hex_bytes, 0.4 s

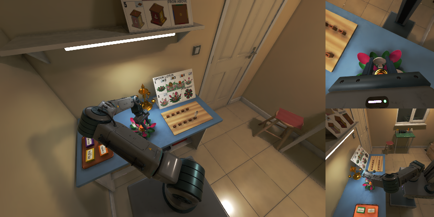R -113 720 509, 38 89 -25, -54 -1 -84, 34. Base. Camera 1627, 0 72 69, 100 0 0

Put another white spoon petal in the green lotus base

7F37F881780B803817FF9800800800
